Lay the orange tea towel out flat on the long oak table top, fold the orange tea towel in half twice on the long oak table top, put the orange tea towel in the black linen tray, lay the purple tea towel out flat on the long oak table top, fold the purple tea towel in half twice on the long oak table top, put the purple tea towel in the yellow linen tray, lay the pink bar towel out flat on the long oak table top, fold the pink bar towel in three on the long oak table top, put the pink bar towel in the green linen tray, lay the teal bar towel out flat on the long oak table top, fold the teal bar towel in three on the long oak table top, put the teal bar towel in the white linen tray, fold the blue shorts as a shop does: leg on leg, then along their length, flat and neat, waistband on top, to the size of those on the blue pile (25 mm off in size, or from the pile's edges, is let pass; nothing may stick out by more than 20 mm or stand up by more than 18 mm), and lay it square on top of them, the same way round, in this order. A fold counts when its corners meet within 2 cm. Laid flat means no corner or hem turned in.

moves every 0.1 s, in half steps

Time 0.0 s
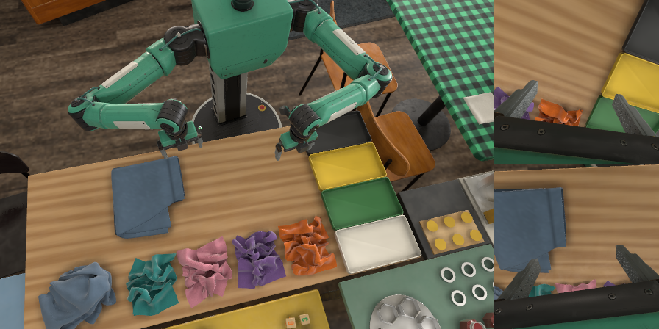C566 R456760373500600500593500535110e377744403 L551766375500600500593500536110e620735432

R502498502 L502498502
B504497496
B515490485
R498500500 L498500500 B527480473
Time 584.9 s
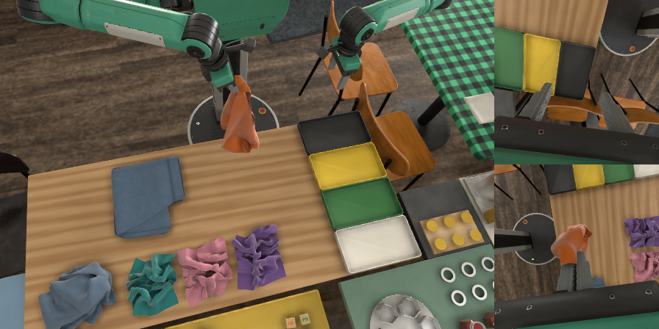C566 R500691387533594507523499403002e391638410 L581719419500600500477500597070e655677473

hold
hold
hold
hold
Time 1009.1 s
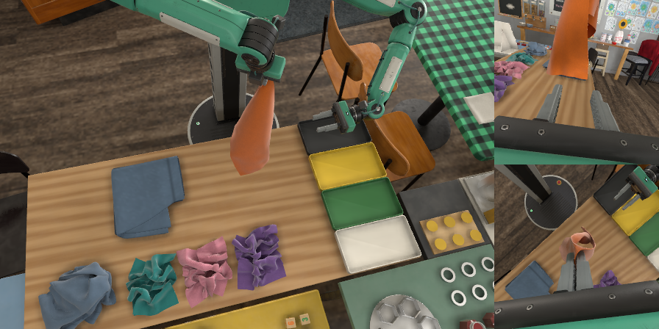C566 R519685390511595528595498469002e426619409 L572766404403506477477500597042e656722495

R498464502487468507500 L476532498494500523500
R496468500487472507500e525486511 L480530496494500522500e476548476
R496480500492482503500 L488518497497500512500
L494504499
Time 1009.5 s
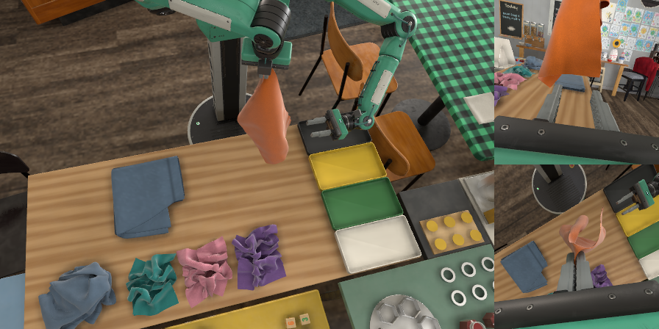C566 R519679389502598521599500488002e430617411 L569772403403491477477500597042e652731491

R496498504
hold
hold
hold
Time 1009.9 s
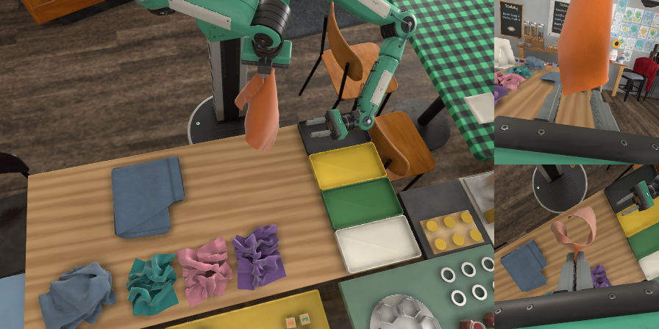C566 R518679389502598521599500489002e430617411 L569772403403491477477500597042e652731491

hold
hold
hold
hold
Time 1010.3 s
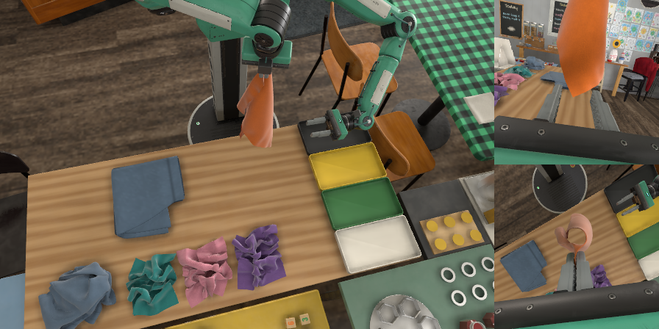C566 R519679389502598521599500489002e430617411 L569772403403491477477500597042e652731491

hold
hold
hold
hold
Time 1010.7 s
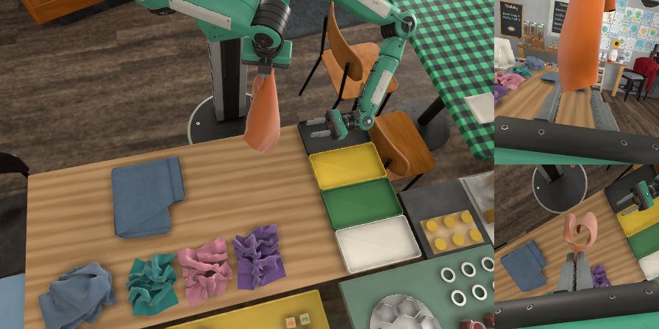C566 R519679389502598521599500489002e430617411 L569772403403491477477500597042e652731491

hold
hold
hold
hold
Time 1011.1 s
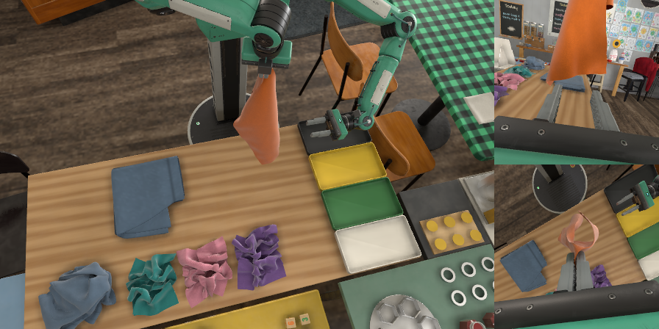C566 R519679389502598521599500489002e430617411 L569772403403491477477500597042e652731491

hold
hold
hold
hold
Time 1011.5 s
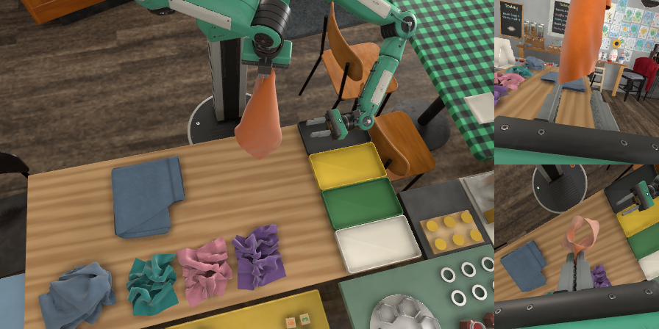C566 R519679389502598521599500489002e430617411 L569772403403491477477500597042e652731491

hold
hold
hold
hold
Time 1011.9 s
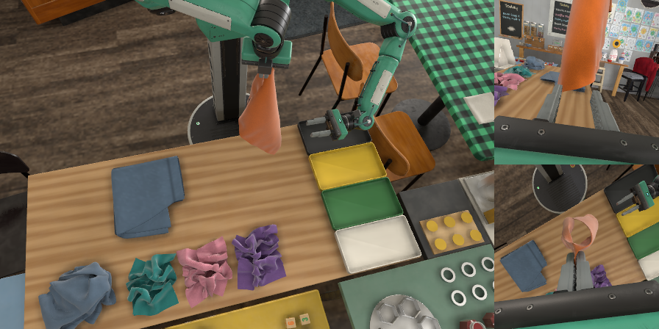C566 R519679389502598521599500489002e430617411 L569772403403491477477500597042e652731491

hold
hold
hold
hold
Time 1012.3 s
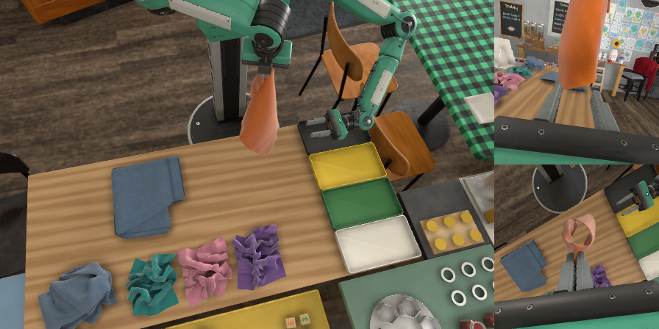C566 R519679389502598521599500489002e430617411 L569772403403491477477500597042e652731491

hold
hold
hold
hold
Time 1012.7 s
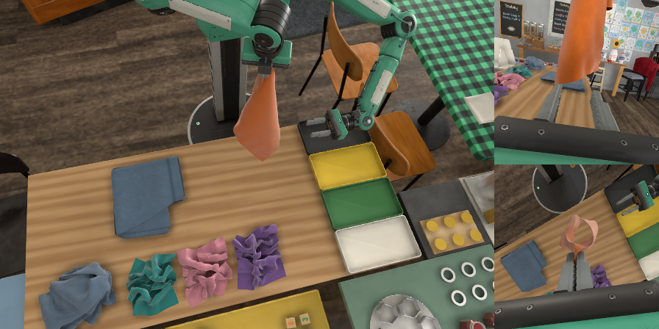C566 R519679389502598521599500489002e430617411 L569772403403491477477500597042e652731491

hold
hold
hold
hold
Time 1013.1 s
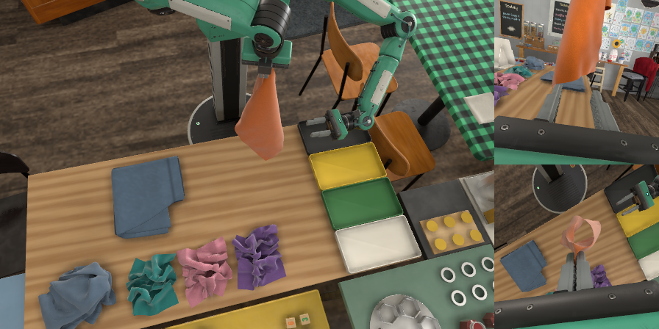C566 R519679389502598521599500489002e430617411 L569772403403491477477500597042e652731491

hold
hold
hold
hold
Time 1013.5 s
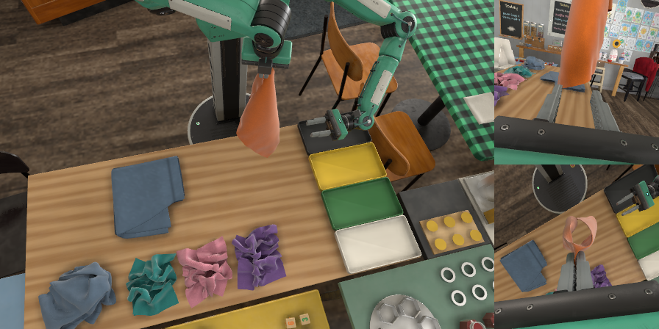C566 R519679389502598521599500489002e430617411 L569772403403491477477500597042e652731491

hold
hold
hold
hold
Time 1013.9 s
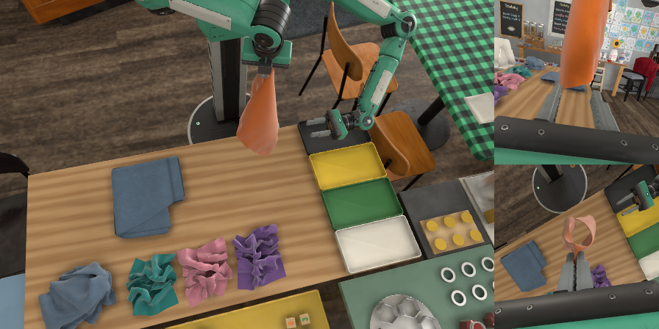C566 R519679389502598521599500489002e430617411 L569772403403491477477500597042e652731491

hold
hold
hold
hold
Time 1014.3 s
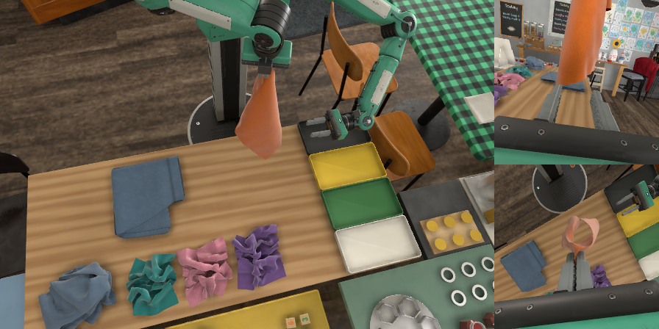C566 R519679389502598521599500489002e430617411 L569772403403491477477500597042e652731491

hold
hold
hold
hold
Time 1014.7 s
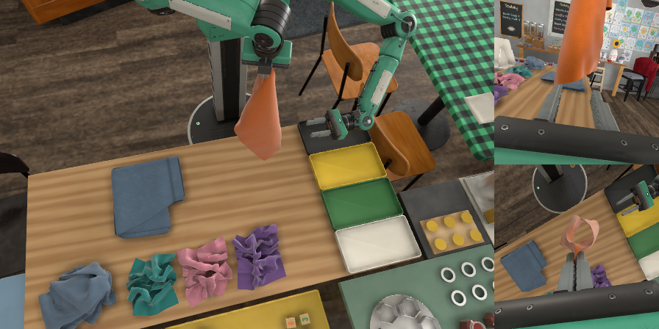C566 R519679389502598521599500489002e430617411 L569772403403491477477500597042e652731491

hold
hold
hold
hold
